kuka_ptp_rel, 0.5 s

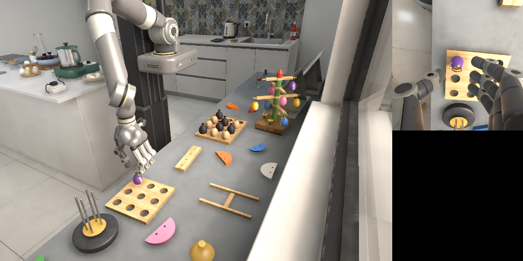R joints 94 58 31 101 -60 41 -49, 249 -507 899, 0 0 -100, 100 10 0, 47, tips 0 -36 176, 30 34 178, 0 34 178, -30 34 178. Torso joints 921. Base. Camera 840 -1044 1451, -45 76 -48, 87 49 -3

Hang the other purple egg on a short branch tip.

PTP_REL {A1 -0.36, A2 0.79, A3 -0.58, A4 -0.31, A5 -0.16, A6 -0.66, A7 0.65}
GRIP(47.1)
